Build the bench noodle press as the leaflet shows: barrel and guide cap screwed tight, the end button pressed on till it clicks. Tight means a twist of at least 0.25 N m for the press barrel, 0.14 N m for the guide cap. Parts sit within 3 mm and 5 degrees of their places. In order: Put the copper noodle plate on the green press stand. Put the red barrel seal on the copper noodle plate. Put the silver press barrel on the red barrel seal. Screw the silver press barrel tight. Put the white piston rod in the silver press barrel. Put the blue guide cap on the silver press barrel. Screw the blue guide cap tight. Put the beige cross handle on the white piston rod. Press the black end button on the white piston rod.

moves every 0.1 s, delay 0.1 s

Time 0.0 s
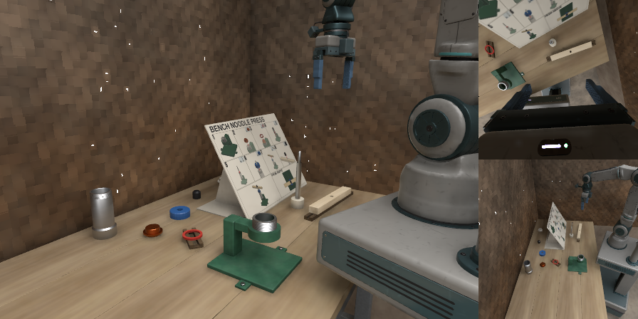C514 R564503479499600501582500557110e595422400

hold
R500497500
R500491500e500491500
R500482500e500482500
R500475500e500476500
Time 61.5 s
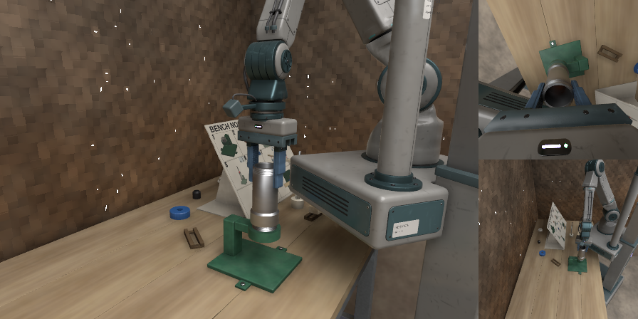C514 R512548408500600500435500576051e546417445

R502500500501556500500
R502500500501557500500
R502500500501557500500e505496483
R502500500502557500500
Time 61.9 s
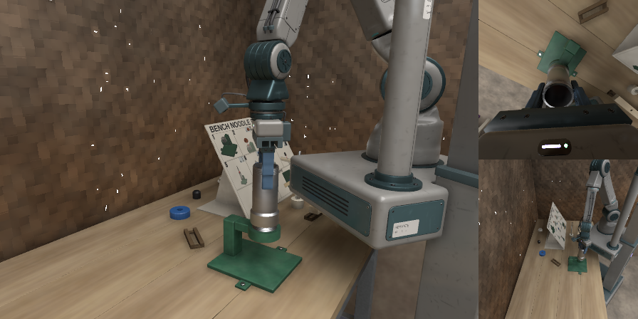C514 R512548408500600499508501600051e549414437

R502500500502556500500
R502500500502556500500
R502500500502557499500
R502500500501557499500
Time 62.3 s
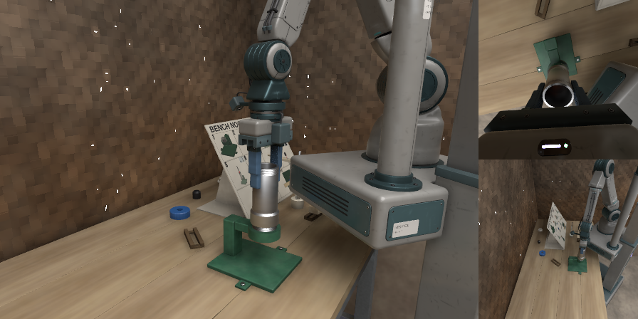C514 R512548408500600499576501565051e550413431

R502500500501553499500
R503499499501534499500
R502499500501514499515
hold
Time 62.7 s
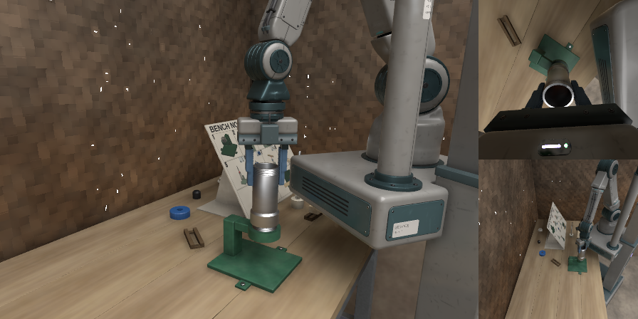C514 R512548408499600499600501502051e552412427

R502499499
hold
R500501500500496500500
R501500501500477500500
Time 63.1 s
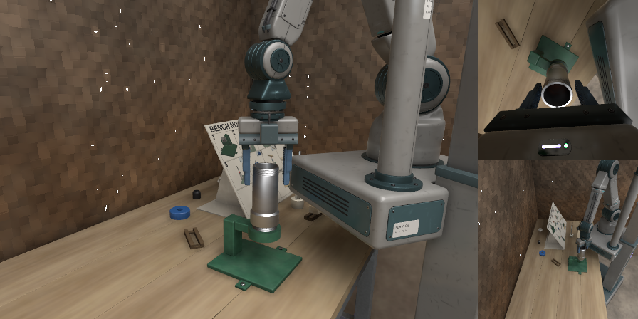C514 R513548408500600500600500500066e552412426

R501500501500455500500
R500500501500443499500
R500500500500441499500e494503517
R499500500500441500500
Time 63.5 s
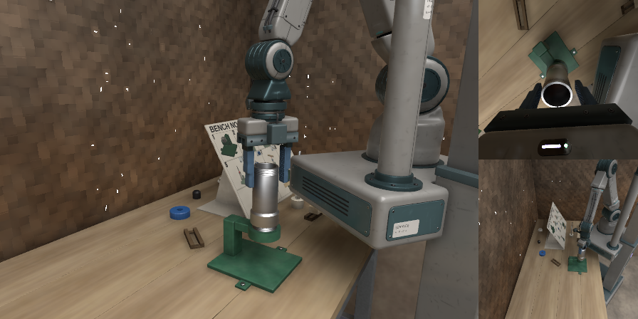C514 R513548408500600500587500549066e551413429

R500500501500441500500
R500500500500440500500
R500500500500440499500
R500500500500441499500
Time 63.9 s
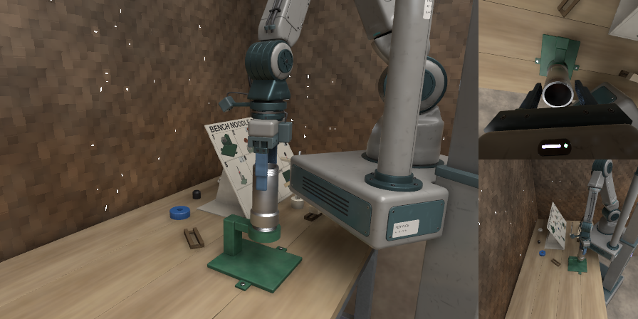C514 R513548408500600501523499597066e549414436

R500500500500441500500e493507523
R500500500499440500500
R500500501499440499500
R500500500500441499500
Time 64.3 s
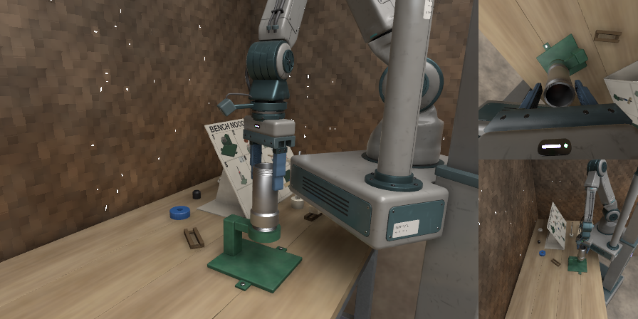C514 R513548408499600500443499582066e547416445

R500501499500441500500
R500500500500441500500
R500500501500441500500
R500500500500441500500
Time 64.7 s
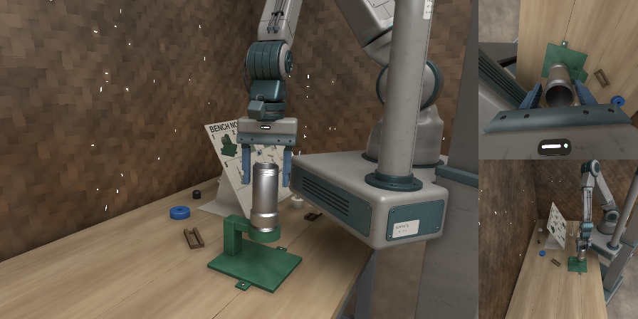C514 R513548408500600500401500513066e543421454

R500500500500440500500
R500500500500440500500e490521530
R500500500500440499500
R500500500500441499500
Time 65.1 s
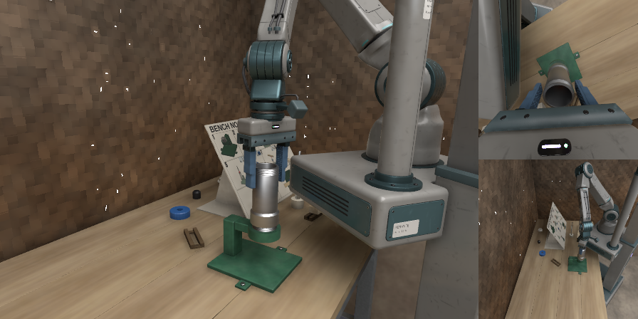C514 R513548408500600500424499435066e540427465

R500500500500441500500
R500500500500441500500
R500500500500444500500
R500500500500463500500
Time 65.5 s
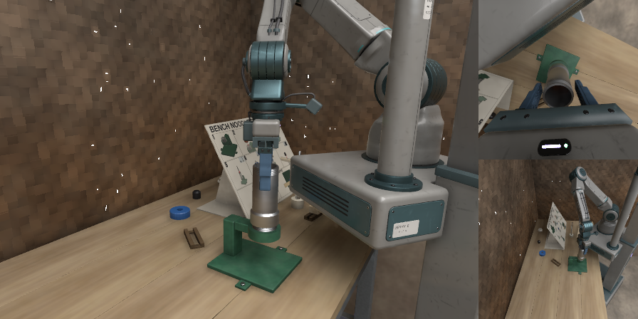C514 R513548408500600500496500400066e536436475

hold
hold
hold
hold
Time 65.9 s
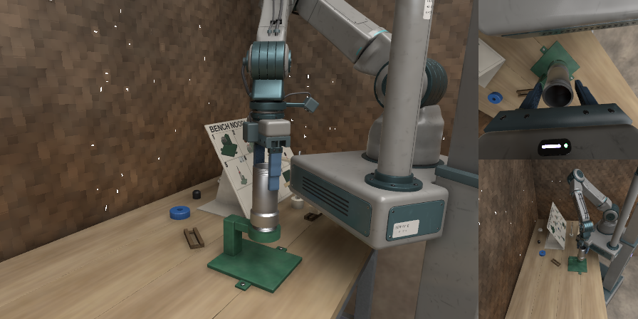C514 R513548408500600500529500404066e535440478

R500500500500500500460
R500500500500500500460
R500500499500500500460
R500500499500500500490
R500500499500500500490
R500500499500500500490
R500500499500511500500e500499499
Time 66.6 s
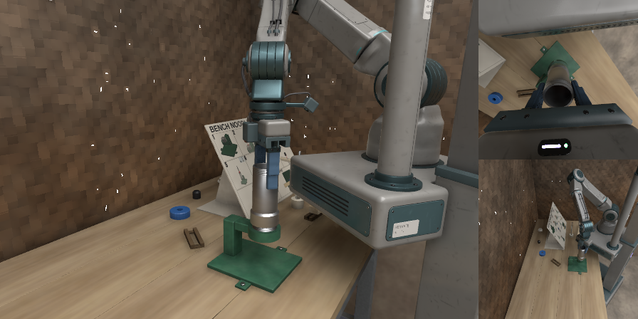C514 R513548408500600500528500404051e535440478

R500500499500532500500
R500500499500549500500
R500500499500555500500
R500500499500555500500
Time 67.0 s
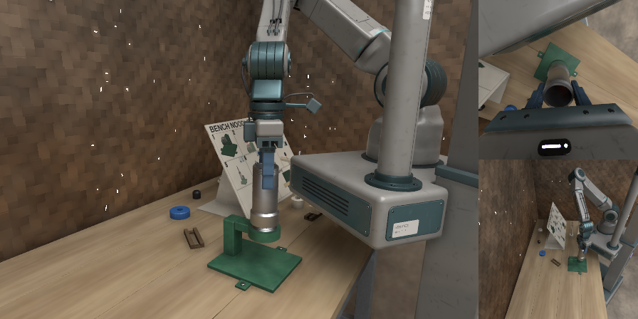C514 R513548408500600500492500400051e536436475

R501500500500555500500
R501500500500555501500e508481477
R501500500501555501500
R501500500501555501500
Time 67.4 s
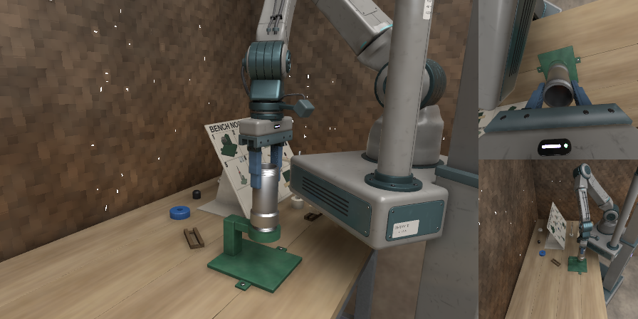C514 R513548408500600499425500434051e539428466

R501500500501555501500
R501500501501555501500
R501500501501555501500
R502500501501556501500
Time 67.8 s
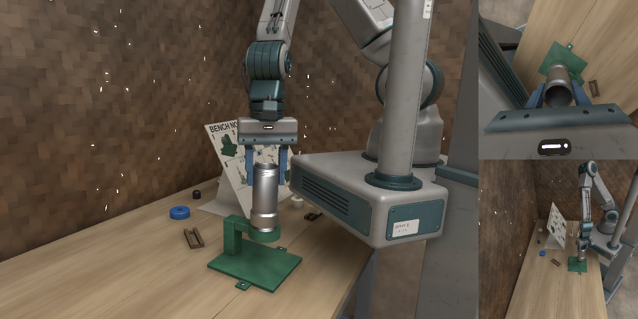C514 R512548408500600499400500505051e542421456

R502500501501556500500
R502500501501555500500
R502500501501555500500
R502500500501555500500
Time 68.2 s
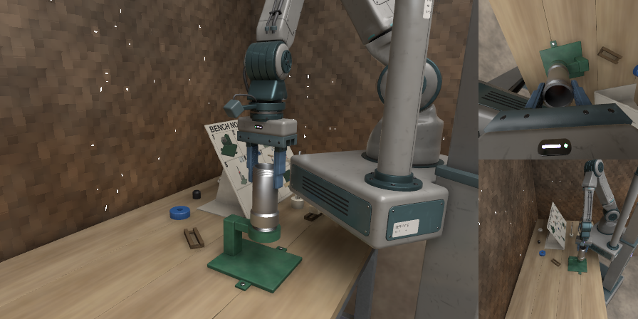C514 R512548408500600499432500574051e546417446

R503500500501555500500
R503500500501550500500
R503500500502542500500
R503500500502535500500
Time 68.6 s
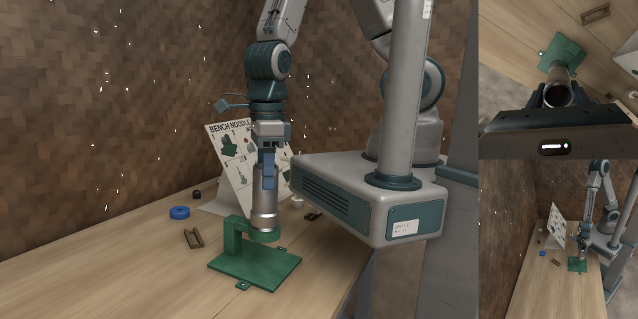C514 R512548408500600499501501600051e548414438

R503500500501533500500
R503500500501528499500
R503500499501521499500
R503500499501516499500
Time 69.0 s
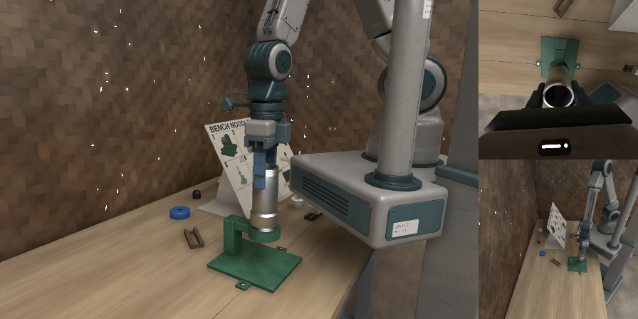C514 R512548409499600500545501589051e549413434

R503500499501515499500
R501500499500498500500
hold
R500500500
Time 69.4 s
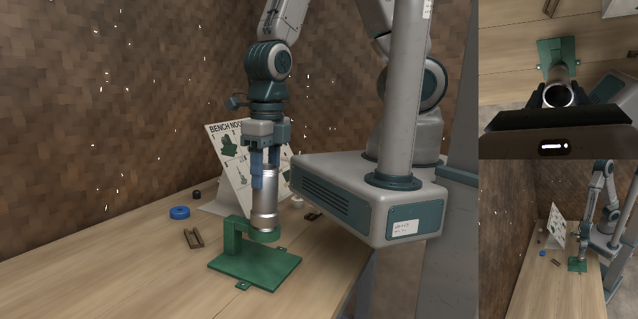C514 R512548408499600500557501582051e550413433

hold
hold
R500500500500499500517
hold
hold
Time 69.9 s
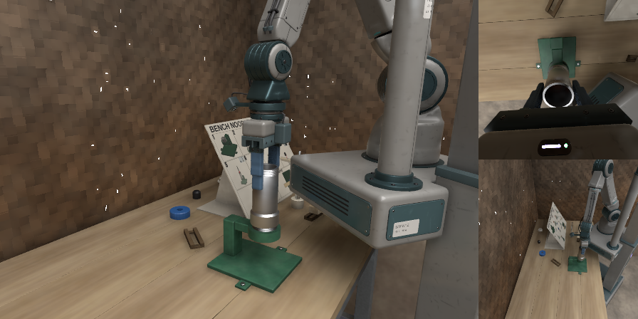C514 R512548408499600500554501584068e549413433

R500500500500499500500
R500498500
R500488500500499500500
R501475501
R502461504500499500500
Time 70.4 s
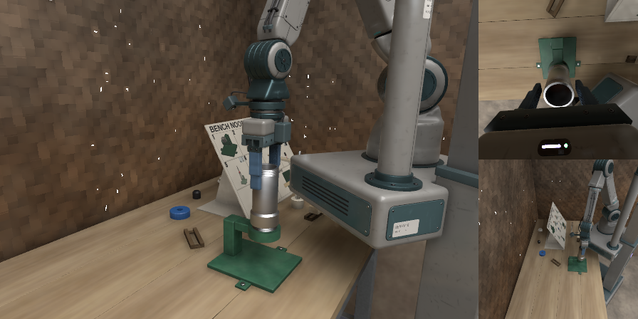C514 R512547408499600500553501585068e551413434

R504454510500499500480
R510460523500498500500
R516471538500498499500
R519481547
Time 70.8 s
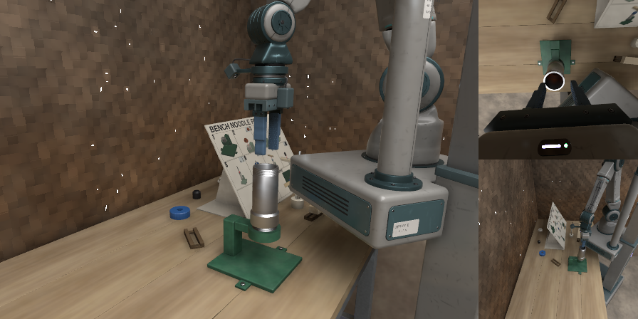C514 R514530413499600500551501586048e571406432

R519486550500499499500
R521490551500498499500
R521492552
R521496552500498500500
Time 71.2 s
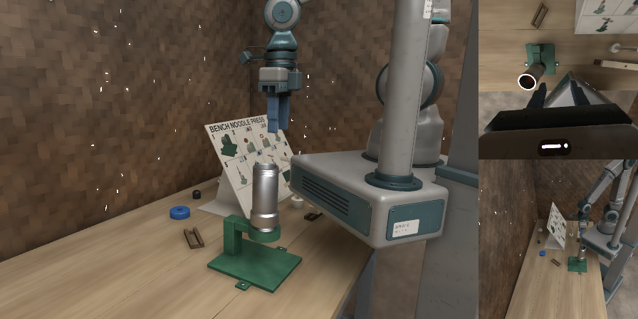C514 R522524432499600499549501587048e585404425

R520500552
R521505552
R520509552501498499500
R520513552
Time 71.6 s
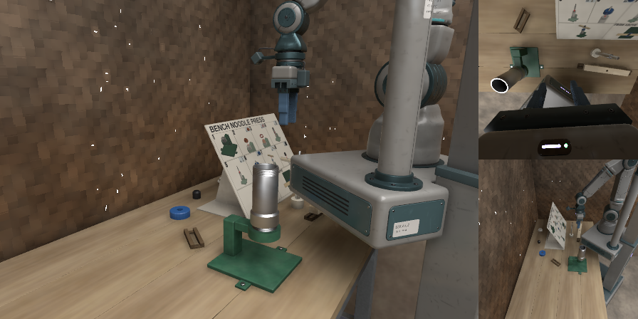C514 R530523453499600499548501588048e588404425

R519517551501498500500
R519520550
R519522549501498499500
R518522548
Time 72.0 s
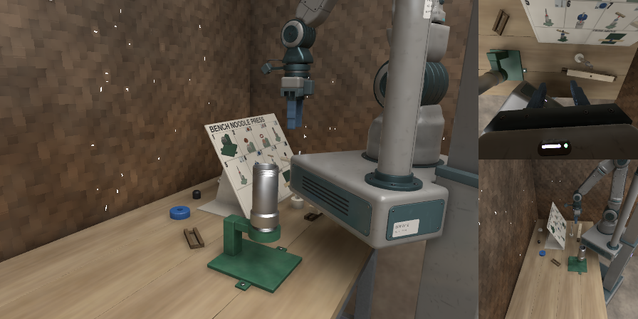C514 R538530474499600499545501589048e582405436

R517522545
R513522535501499500500
R509522523
R504518511500499500500
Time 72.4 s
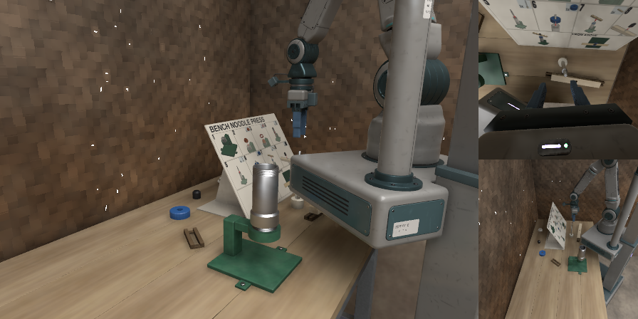C514 R545538491500600500544500590048e577408451

R501512504
R500506501
hold
R500501500
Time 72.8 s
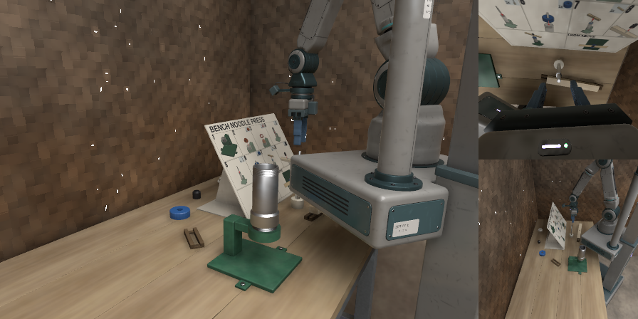C514 R546544494500600499543501590048e574410458

hold
hold
hold
R500510500
R500521500
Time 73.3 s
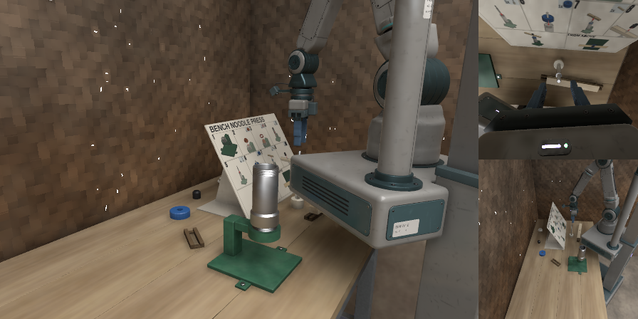C514 R546544494500600500543500590048e574410458

R500530500
R500531501
R500532501
R500531501
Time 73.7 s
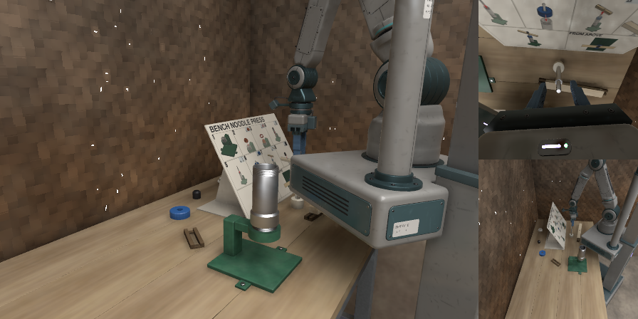C514 R546556494500600500543500590048e568415467

R500528500
R500523500
R500516500
R500509500
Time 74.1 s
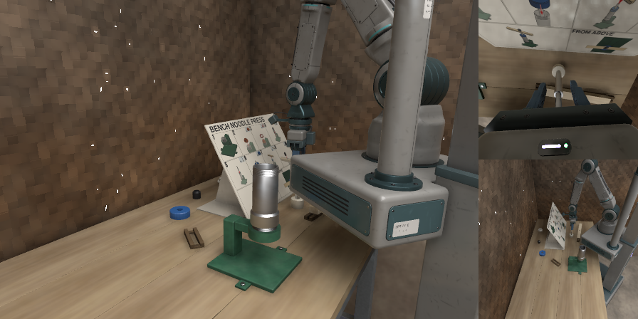C514 R546567494500600500543500590048e561422476

R500504500
R500502500
hold
hold
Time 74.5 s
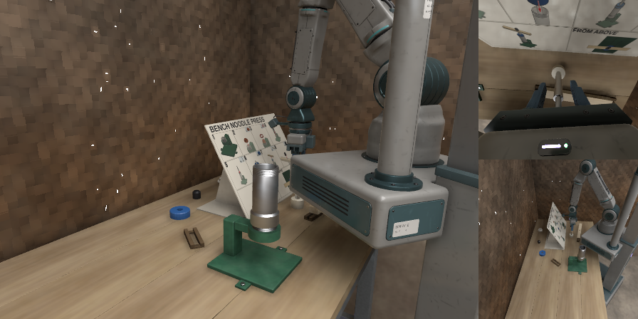C514 R546569494500600500543500590048e559424478

R500500500500500500460
R500500500500500500460
R500500500500500500460
hold
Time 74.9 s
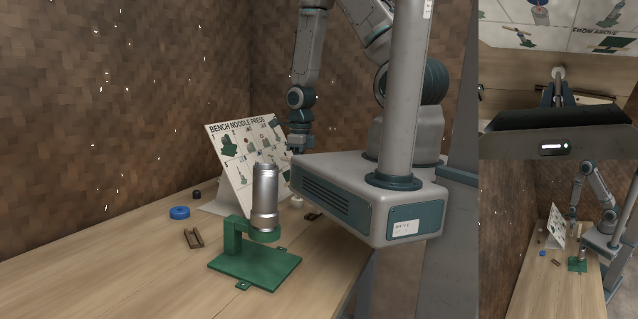C514 R546569494500600500543500590016e559424478

hold
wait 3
R499486498500499500500
R497472495
R490460485501499500500
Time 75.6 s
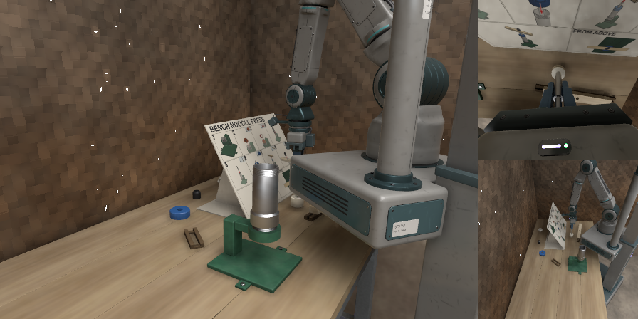C514 R545566494500600500542500591016e560423477

R483457474
R476458466500499500500
R475461463500498500500
R475463463
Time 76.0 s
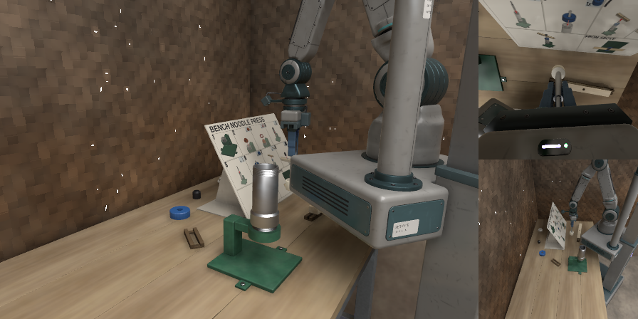C514 R538549483500600500541500591016e566412459

R474463463
R473463463500499500500
R473463463
R473463463500499501500
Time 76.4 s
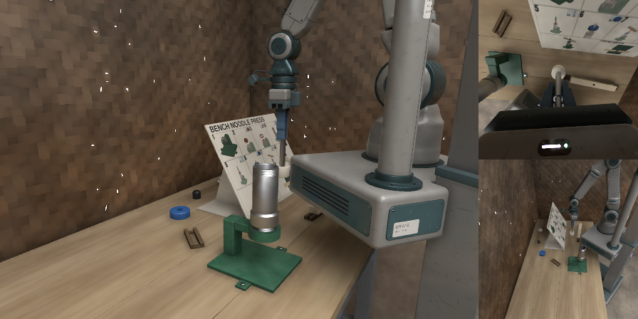C514 R527534468501600501540499592016e574406442

R473463463500499501500
R473463463
R473463462499498500500
R475465459
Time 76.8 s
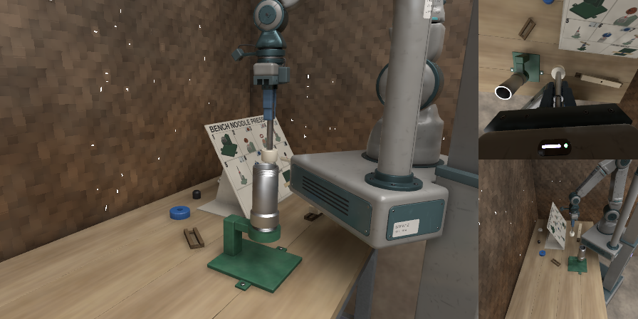C514 R517519453500600501538499592016e581405432

R478469455
R484476450500499500500
R489483446
R494490444500498501500
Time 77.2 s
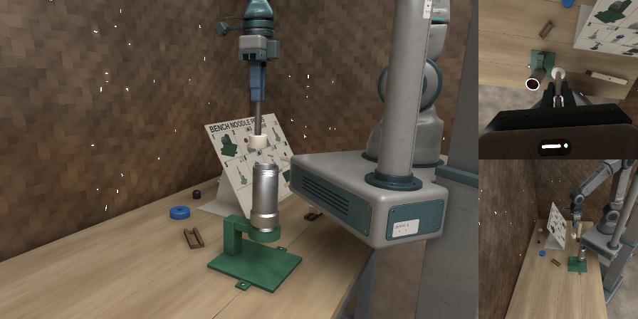C514 R509508434500600500536500593016e584404427

R498495445
R500500454
R500504465500499500500
R499507481
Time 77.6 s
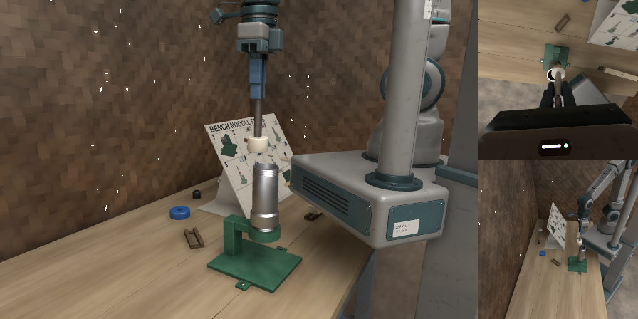C514 R508506413499600501535500594016e585404425

R500507492
R501505499
R500503500
hold
